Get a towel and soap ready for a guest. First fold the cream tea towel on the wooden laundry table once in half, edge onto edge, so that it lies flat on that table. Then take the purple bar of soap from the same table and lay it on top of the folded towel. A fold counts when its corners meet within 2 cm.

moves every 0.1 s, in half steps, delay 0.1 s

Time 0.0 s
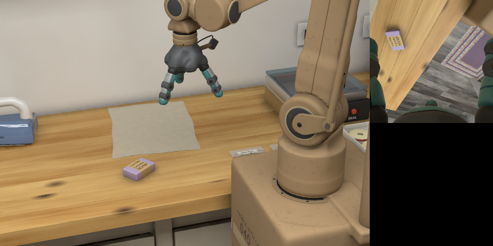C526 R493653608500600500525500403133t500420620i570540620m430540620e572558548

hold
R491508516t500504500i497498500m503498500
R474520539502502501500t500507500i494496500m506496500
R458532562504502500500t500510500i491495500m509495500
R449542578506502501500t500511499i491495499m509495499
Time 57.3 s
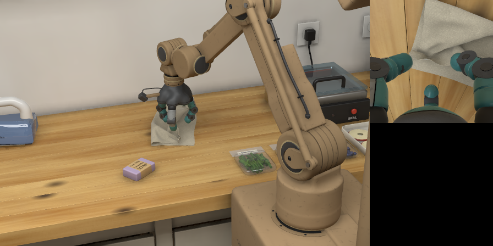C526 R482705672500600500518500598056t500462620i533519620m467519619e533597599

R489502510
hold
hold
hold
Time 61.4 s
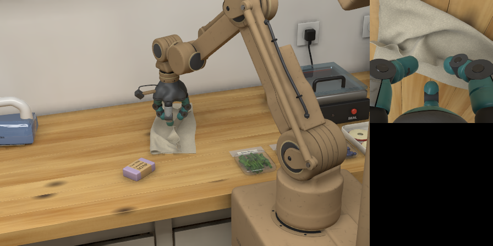C526 R480703674500600499510501599039t500470619i525515619m474515619e532597599

R525492594500488500500
R525496594500490500500
R526500592503490499500
R525504589503490499500
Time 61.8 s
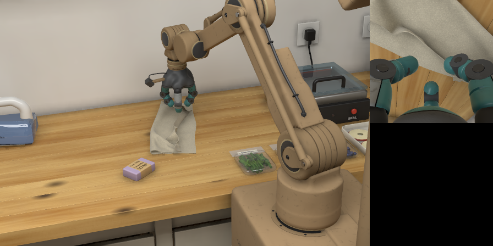C526 R486702697500600499501501600039t500470619i526515619m474515620e532604610

R523506582502490501500
R521506568502490501500
R515506552
R507504529500496500500
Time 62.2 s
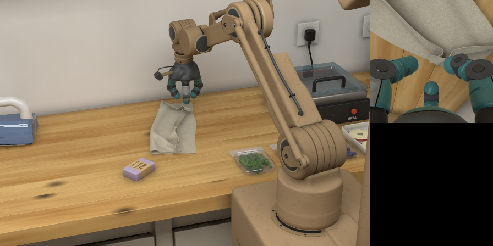C526 R491703713500600500493500600039t500470619i526515619m474515620e533614620

R502500510500498500500
R501498498
hold
R501500498500498500500t500501500i499500500m502499500
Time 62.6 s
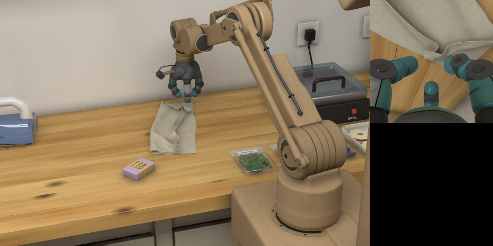C526 R491703715500600500492500600039t500470619i526515619m474515620e533617622

R504506495500482500500t500505500i497498500m504498500
R508510492502466501500t500504498i495497497m506496497
R509512489502456501500t500501500i499500500m501499500
R510514487500452500500t500502500i498499500m502499500
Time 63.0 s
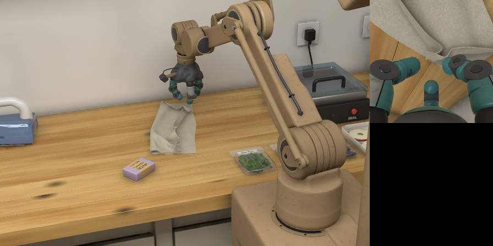C526 R492705715500600500479500598034t500473619i524514619m476514619e533616622

R510516487500452500500t500505498i494496497m507496496
R509516489500456500500t500500501i501501501m500500501
R508524492500470500500t500501500i499500500m501499500
R504532495501484498500t500505497i494496496m507496496
